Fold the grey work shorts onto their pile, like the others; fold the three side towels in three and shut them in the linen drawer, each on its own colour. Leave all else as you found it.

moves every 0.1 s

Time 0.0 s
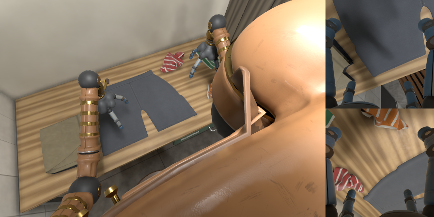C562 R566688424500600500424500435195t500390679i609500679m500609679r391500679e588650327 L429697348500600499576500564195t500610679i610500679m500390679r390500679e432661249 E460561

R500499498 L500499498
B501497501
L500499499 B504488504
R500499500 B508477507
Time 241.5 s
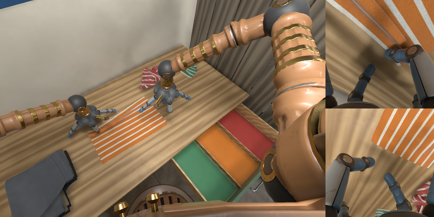C557 R507693376500600500470500595036t500472679i646500657m500528678r356500659e591561362 L396722362489598514559518421036t500528679i646500658m500472679r354500657e350601278 E485557

L501500499
L500500499
L500500499
hold
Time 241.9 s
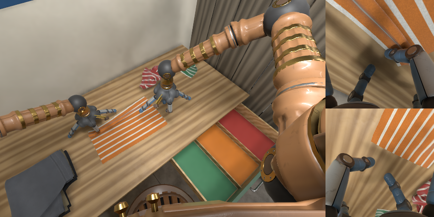C557 R507693376500600500470500595036t500472679i646500657m500528678r356500659e591561362 L396722362489598514559518421036t500528679i646500658m500472679r354500657e350601278 E485557

L501500499
hold
hold
hold
L499500501
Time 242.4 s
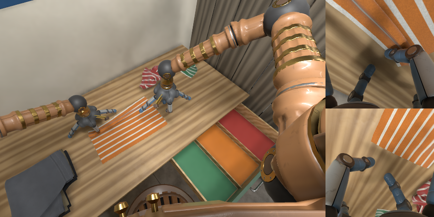C557 R507693376500600500470500595036t500472679i646500657m500528678r356500659e591561362 L396722362489598514559518421036t500528679i646500658m500472679r354500657e350602278 E485557

L497500503
L495500506
L493500508
L492500509
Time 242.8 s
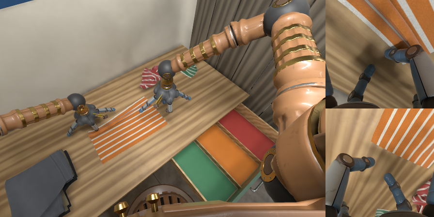C557 R507693376500600500470500595036t500472679i646500657m500528678r356500659e591561362 L393723365489598513559517421036t500528679i646500658m500472679r354500657e351602279 E485557

L492500510
L492500509
L492499508
L493499507
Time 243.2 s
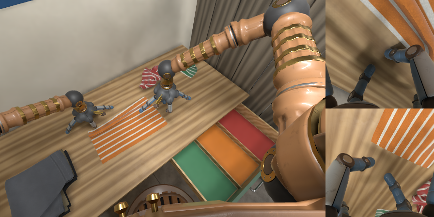C557 R507693376500600500470500595036t500472679i646500657m500528678r356500659e591561362 L389723369489598513559517421036t500528679i646500658m500472679r354500657e352602280 E485557

L494500506
L497500504
hold
L500500500
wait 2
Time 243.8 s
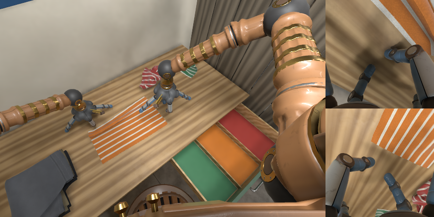C557 R507693376500600500470500595036t500472679i646500657m500528678r356500659e591561363 L387723371489598513559517421036t500527678i646500658m500472679r354500657e352602281 E485557

L500491499t500501501
L500481500500501500500
L499471500498505499500e495481504
L498465499496509498500t500499500e494474505
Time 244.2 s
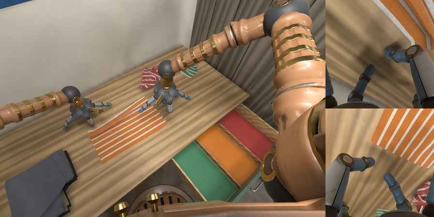C558 R507693376500600500470500595036t500472679i646500657m500528678r356500659e591561362 L387716371490599513556516419037t500528679i646500658m500472679r354500657e350597281 E485557

L500464499495512498500e495476506
L503467499494513497500e498480507
L504471498493513497500e500483508
L504474497494513497500e501485508
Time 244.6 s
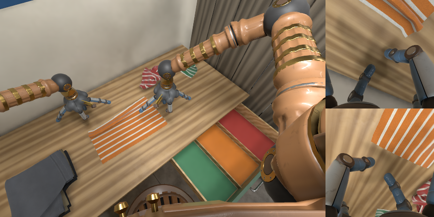C557 R507693376500600500470500595036t500472679i646500657m500528678r356500659e591561362 L388701371496600506540507409036t500527679i646500658m500472679r354500657e348587282 E485557

L504481496495511497500
L503486496496507498500
L502494497497503499500
L501498499
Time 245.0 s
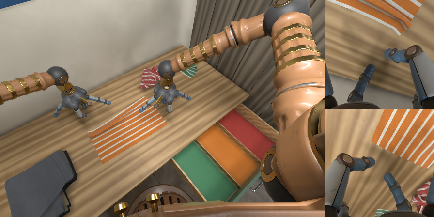C557 R507693376500600500470500595036t500472679i646500657m500528678r356500659e591561362 L389695369499600501529501404036t500527679i646500658m500472679r354500657e347583283 E485557

L501499499500500500500
hold
L501499498
L503503494501497501500
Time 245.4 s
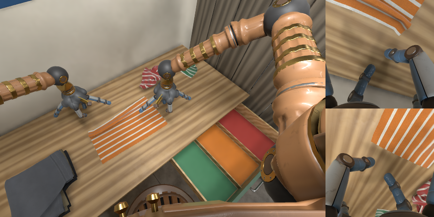C558 R507693376500600500470500595036t500472679i646500657m500528678r356500659e591561362 L389696369499600501530501405036t500527679i646500658m500472679r354500657e347583282 E485557

L505508489503494501500
L508514484504491502500
L510518482505488503500e498511492
L509520485506487503500e500514493
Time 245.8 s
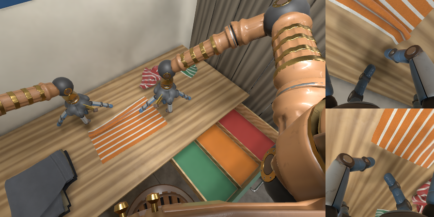C557 R507693376500600500470500595036t500472679i646500657m500528678r356500659e591561362 L393703363495600507544508411036t500527679i646500658m500472679r354500657e346587279 E485557

L508521489506487503500e502518494
L507523492506487503500e504521496
L505525494505489502500e506523498
L504527497503494501500e508522501
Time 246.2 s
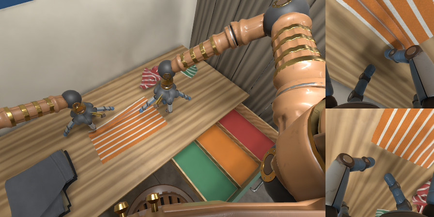C557 R507693376500600500470500595036t500472679i646500657m500528678r356500659e591561363 L395714360490599513559516421036t500527679i646500658m500472679r354500657e347596276 E485557

L502527499e509520504
L501521500e508515504
L500515499e506510503
L500507498
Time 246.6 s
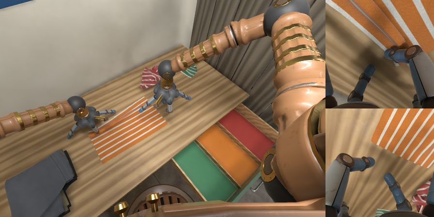C557 R507693376500600500470500595036t500472679i646500657m500528678r356500659e591561362 L395723360490599513559517421034t500526678i646500658m500472679r354500657e350602276 E485557

hold
Lt500502501
hold
Lt500503501
hold
Lt500503501
L501501499t500504501
hold
L501500499
Lt500504502
Lt500504502
hold
Lt500505502
hold
L500500499
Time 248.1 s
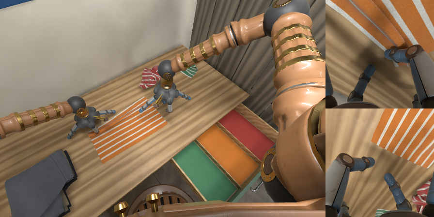C557 R507693376500600500470500595036t500472679i646500657m500528678r356500659e591561363 L395723360490599513559517421036t500527678i646500658m500472679r354500657e350602276 E485557

L498500502
L496500505t500504503
L493500507t500503502
L491501509
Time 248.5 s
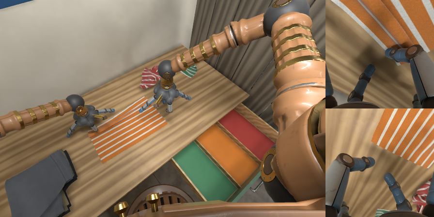C557 R507693376500600500470500595036t500472679i646500657m500528678r356500659e590561363 L392723363490599513559517421038t500530680i646500658m500472679r354500657e350602277 E485557

L491501510501500501500
L491500510t500501501
L491500509
L492500508
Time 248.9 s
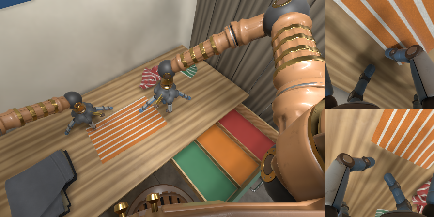C557 R507693376500600500470500595036t500472679i646500657m500528678r356500659e591561363 L389722367490599513559517421037t500529680i646500658m500472679r354500657e351602278 E485557

L493500507
L495500506t500501500
Lt500500499
hold
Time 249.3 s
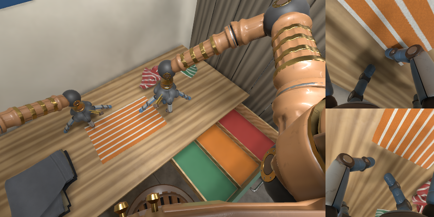C557 R507693376500600500470500595036t500472679i646500657m500528678r356500659e591561362 L387723370489598514559517421037t500529679i646500658m500472679r354500657e351602279 E485557

Lt500499500
hold
L500497500
L500488500
L500478500500501500500
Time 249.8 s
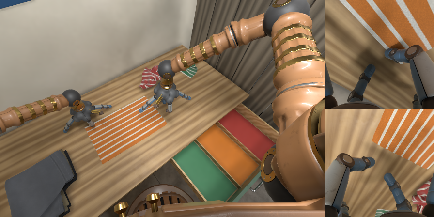C557 R507693376500600500470500595036t500472679i646500657m500528678r356500659e591561362 L387721370489598514559518421037t500528679i646500658m500472679r354500657e351601279 E485557

L499472500498506500500e495481504
L499471499497512499500e495476506
L501473499496515499500
L502474499496516499500
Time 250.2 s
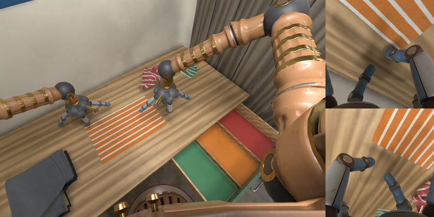C557 R507693376500600500470500595036t500472679i646500657m500528678r356500659e591561362 L386709370492599512546514412037t500528679i646500658m500472679r354500657e347591279 E485557

L502476499496517498500
L502478498495517498500
L503481497495516499500e502485509
L503483497496516499500e502486509
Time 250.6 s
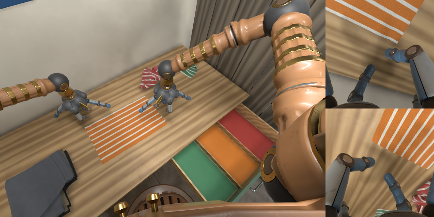C557 R507693376500600500470500595036t500472679i646500657m500528678r356500659e591561362 L387699369496600507522507403037t500528679i646500658m500472679r354500657e346583280 E485557

L504487497496516499500
L503491497496515499500
L502495497496512499500
L502498497497509499500
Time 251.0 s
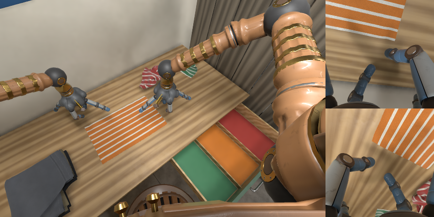C557 R507692376500600500470500595036t500472679i646500657m500528678r356500659e591561362 L388695368499600502499501400037t500528679i646500658m500472679r354500657e346580282 E485557

hold
hold
L500499499500500500500
hold
hold
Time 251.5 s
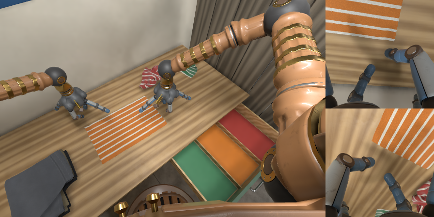C557 R507692376500600500470500595036t500472679i646500657m500528678r356500659e591561362 L388695368500600500495500400037t500528679i646500658m500472679r354500657e347580282 E485557

R496500496500497500500t500499500m500501500 L503500501500503500500m500499500
R491500491500492500500 L506500502500507500500
R486500487500487500500 L509501504500512501500e508500512
R482500483500484500500 L512502505500515501500e509500514
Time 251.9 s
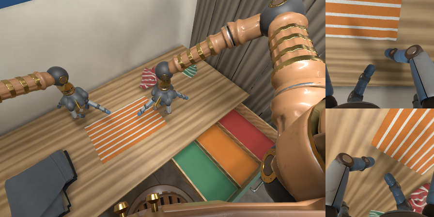C557 R503693373500600500459500591038t500471679i646500657m500529678r356500659e587561363 L390696369499600500484500401037t500528679i646500658m500471679r354500657e348580284 E485557

R481501480500483500500 L513502505500516500500e509502513
R482502480500483500500 L512502503500516500500e508503511
R482503481500483500500 L512502503500515500500e508503510
R481504482500483500500 L512504502500515500500e508504510
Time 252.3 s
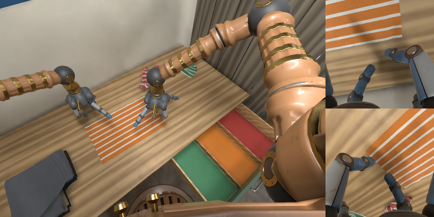C558 R494694365501600500436500577038t500471679i646500657m500529678r356500659e579562365 L396697371500600500460500408037t500528679i646500658m500471679r354500657e351580289 E485557

R480504482500483501500 L510504502500516500500
R480504481500483501500e476504504 L510504502500516500500
R480504481500483500500 L511504502501515500500
R479504482500483500500 L510505502501515500500
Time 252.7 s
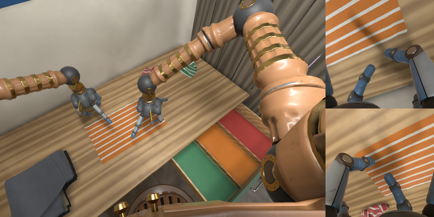C558 R485696357500600500418500557038t500471679i646500657m500529678r356500659e568563367 L400699372500600500439500421037t500528679i646500658m500471679r354500657e353581292 E485557

R479505482500483500500 L509505502500516500500
R479504481500483500500e473506501 L509504502500516500500e509503511
R478505481500483500500e472505500 L509505501500516501500e509502510
R478506482500483501500e472507499 L509506501500515501500e508504508
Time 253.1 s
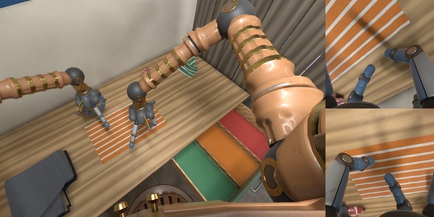C558 R475698349501600500406501533038t500471679i646500657m500529678r356500659e556566367 L404702374499600500421500439037t500528679i646500658m500471679r354500657e356582295 E485557

R477506481500483501500e472508498 L509506500500511500500e507506507
R476506479500483500500e470509497 L508505500500508500500e507506506
R474506478500484500500e468509496 L508505500500507500500e507505506
R473508478500484501500e468510495 L509506499500506500500
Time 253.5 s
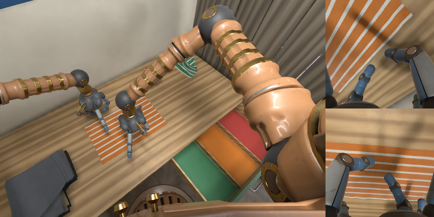C557 R463702340501600500400501507038t500471679i646500657m500529678r356500659e543569366 L407705374500600500412500452037t500528679i646500658m500471679r354500657e359584297 E485557

R473509477500483501500 L509506499501505500500
R475509478501483500500 L509507499501505500500
R478512481501483500500 L508509499500505500500
R481516484500483501500e474513491 L507512500500505500500
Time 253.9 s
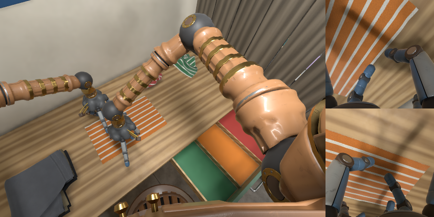C557 R452706331501600500402501480038t500471679i646500657m500529679r356500659e529574363 L411709374500600500409500459037t500528679i646500658m500471679r354500657e361586299 E485557

R486524487500486501500e478517491 L505520499500505500500
R490529490500490501500e482523491 L502527499500504501500
R495529493500495500500 L503528499
R498523497e499526495 L502522500
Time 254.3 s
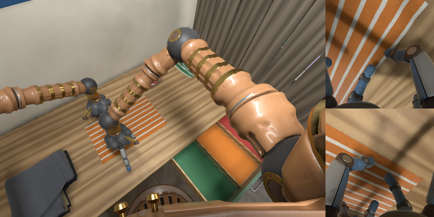C557 R446719327501600500407501464038t500471679i646500657m500529679r356500659e520582359 L412720374500600500407500464037t500528679i646500658m500471679r354500657e365593300 E485557

R501513499e505519497 L501512499
R502504499
R501499499 L502498499
hold
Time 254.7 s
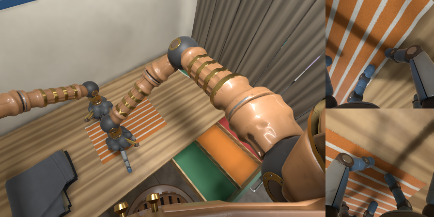C557 R446723326501600500407501464038t500471679i646500657m500529679r356500659e521588358 L412724374499600500407499464037t500528679i646500658m500471679r354500657e366596300 E485557

hold
hold
R501499500 L501499500
R501499501
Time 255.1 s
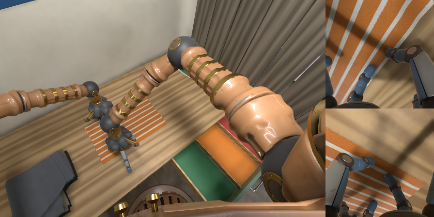C557 R446723326501600500407501464038t500471679i646500657m500529679r356500659e521588358 L412724374499600500407499464037t500528679i646500658m500471679r354500657e366596300 E485557

hold
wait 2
R501500499
R501501499 L501500499
R501501499 L501501499
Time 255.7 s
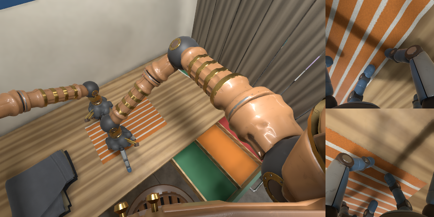C557 R446724327501600500407501464038t500471679i646500657m500529678r356500659e521588358 L412724374499600500407500464037t500528679i646500658m500471679r354500657e366596300 E485557

R501501499 L501502499
R501502499 L502502499t500501500
hold
R501501500
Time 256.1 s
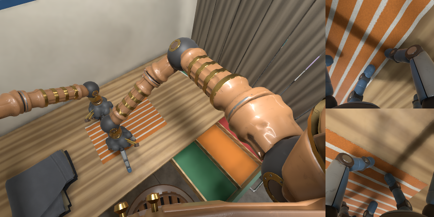C557 R446725327501600500407501464038t500471679i646500657m500529678r356500659e521589358 L412725375499600500407499464037t500528679i646500658m500471679r354500657e366597301 E485557

L501501499t500501500
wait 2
R501500499 Lt500501500
hold
R501501499 L501501499
Lt500501501
Lm499499500
L501502499
R501502499t500499501
Lm500499501
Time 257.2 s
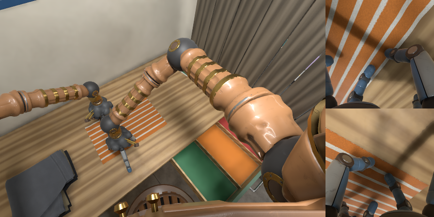C557 R446725327501600501407501464037t500472679i646500657m500529678r356500659e520589358 L412725375499600500407499464037t500528678i646500658m500471678r354500657e366597301 E485557

Lt500502501
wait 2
R501501499t500504500m500496500r498500498 Lt500496501m500504501
L501501499m500504500
Rt500505500m500496500 Lt500495500m500505500
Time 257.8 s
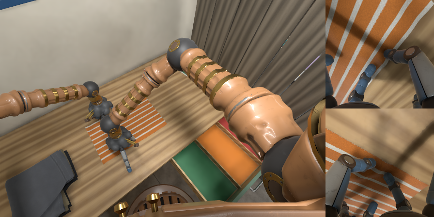C557 R446725327501600500407501464030t500476678i646500657m500526679r357500660e520589358 L412725375499600500407499464030t500525679i646500658m500475679r354500657e366597301 E485557

Rt500504500m500495500 Lt500495500m500506500
Rt500504500 Lt500495500m500505500
R501502499t500504501m500495500 Lt500496500m500505500
Rt500503501m500495500 Lt500495500m500506500
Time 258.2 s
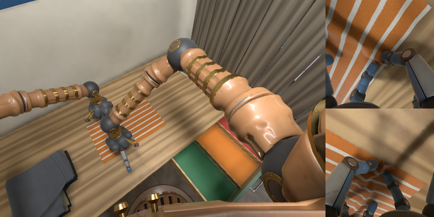C557 R446725327501600500407501464019t500482678i646500657m500521679r357500660e520589358 L412725375499600500407499464018t500518678i646500658m500481679r354500657e366597301 E485557

R502501499t500503501m500495500 Lt500496500m500505500
Rt500504500m500495500 Lt500496501m500505500
Rt500504500m500495500 Lt500496501m500505500
Rt500504501m500495500 Lt500496500m500505500
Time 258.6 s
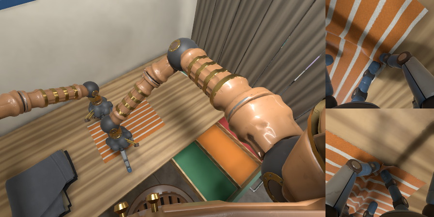C557 R446725327501600500407501464008t500487678i646500657m500515679r357500660e521589358 L412725375499600500407499464005t500512679i646500658m500487679r354500657e366597301 E485557

Rt500504501m500495500 Lt500495500m500506500
Rt500504501m500495500 Lt500495500m500506499
Rt500505500m500494499 L501501499m500506500
R501502499t500502500m500494499 Lt500497498m500506497r500500501
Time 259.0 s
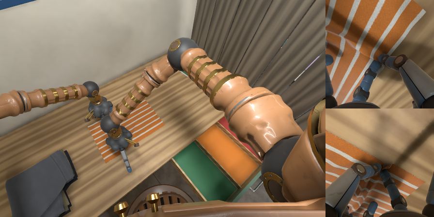C557 R446724327501600500407501464001t500492680i646500657m500512680r357500660e521589358 L412724375499600500407499464000t500510680i646500658m500490681r354500657e366597301 E485557

Rt500502499m500496498 Lt500493496i496500504m500511494r503500503
Rt500506497i497500502m500491495r499500499 L501502499t500489494i492500506m500515491r507500506
Rt500510495i493500506m500487492r503500502 Li492500506m500515492r508500506
Ri492500506m500486492r507500506 Li492500506r508500506
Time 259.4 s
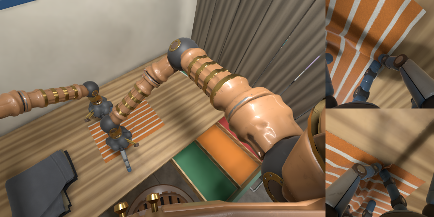C557 R446724327501600500407501464000t500492680i642500661m500512680r361500664e521589358 L412724375499600500407499464000t500509680i638500664m500490680r361500663e366597301 E485557

Ri492500506r508500506 Li492500506r508500506
R501502499t500509495i492500506r506500504 Li492500505r508500505
R501501499t500510494i492500505m500484491r505500503 L501500499t500489494i492500505m500516491r508500505
R501498499i492500505r506500504 L501498499i492500505r508500505
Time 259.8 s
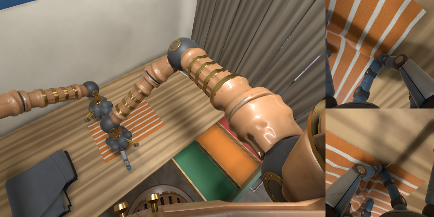C557 R446724327501600500407501464000t500492679i631500668m500512680r370500670e521589358 L412724375499600500407500464000t500509680i628500671m500490680r371500669e366596301 E485557

R501494499i492500505r507500504 L501494499i492500505r508500505
R502489498i492500505r507500504 L501489499i491500505r509500505
R503487498i491500505 L501486499r509500504
R502487498i491500504r505500502 L500486499i496500502r507500504
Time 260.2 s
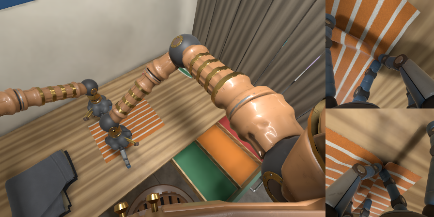C557 R446720326500600500407500464000t500492679i621500674m500512680r377500674e522587359 L412720374499600500407499464000t500509680i619500676m500490680r381500675e365594300 E485557

R501487499i493500504r504500502 L500486499i497500501
R500486500r504500502 L501487498
R501488500r504500502e501491502 L502488498i498500501
R501491499 L503490499r501500500
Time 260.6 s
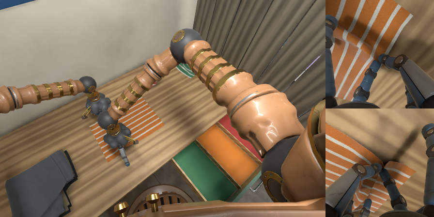C557 R446715327500600500407500464000t500493679i616500677m500512680r382500676e523583360 L412715374499600501407500464000t500509680i616500677m500490680r384500677e363591299 E485557

R501494499i499500500 L502493500i499500500
Rr502500500
L501499499
Rr501500500
hold
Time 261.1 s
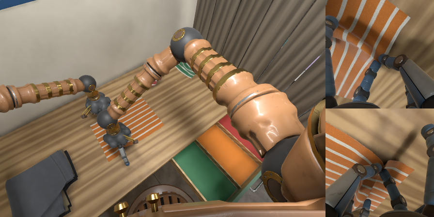C557 R446714327501600500407501464000t500493679i615500677m500512680r385500677e523582360 L412714374499600500407499464000t500509680i615500677m500490680r385500677e362590299 E485557

hold
hold
R502500499
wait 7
R503494500 L503494500
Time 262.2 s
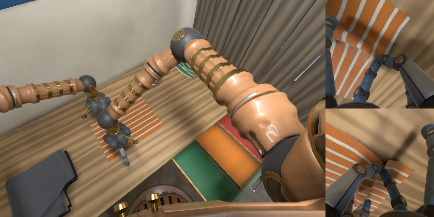C557 R446714326501600500407501464000t500493679i615500677m500512680r385500677e523582360 L412714374499600500407499464000t500509680i615500677m500490680r385500677e363590299 E485557

R504488500 L504487501e500493504
R505481501e506487504 L505479501e499488503
R506475501e507482505 L506474500e498487501
R506472501e509481505 L506472500500500499500e498486502
